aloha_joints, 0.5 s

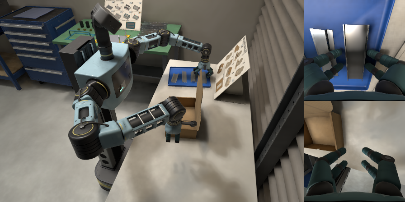R joints 116 59 -110 111 -65 79 -53, 434 -190 978, -5 25 -97, 18 -95 -26, 36, tips 18 -26 131, 19 26 131, -19 26 131, -19 -26 131. L joints 74 70 -87 68 -90 76 11, 482 520 807, -1 -1 -100, 97 22 -1, 51, tips 18 33 117, 19 -34 117, -19 -34 117, -19 34 117. Torso joints 646. Base. Camera 559 -737 1687, -27 69 -67, 95 32 -6
[1.287, 1.219, -1.524, 1.189, -1.575, 1.334, 0.192, 0.45, 0.018, 0.033, 0.117, 0.019, -0.034, 0.117, -0.019, -0.034, 0.117, -0.019, 0.034, 0.117, 2.026, 1.031, -1.925, 1.929, -1.132, 1.371, -0.931, 0.32, 0.018, -0.026, 0.131, 0.019, 0.026, 0.131, -0.019, 0.026, 0.131, -0.019, -0.026, 0.131, 0.646, 0.000, 0.000, 0.000]

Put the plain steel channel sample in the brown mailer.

[1.266, 1.201, -1.528, 1.162, -1.573, 1.307, 0.184, 0.46, 0.019, 0.034, 0.117, 0.019, -0.033, 0.116, -0.019, -0.033, 0.116, -0.019, 0.033, 0.117, 2.024, 1.024, -1.925, 1.920, -1.130, 1.372, -0.933, 0.32, 0.018, -0.026, 0.131, 0.019, 0.026, 0.131, -0.019, 0.026, 0.131, -0.019, -0.026, 0.131, 0.646, 0.000, 0.000, 0.000]
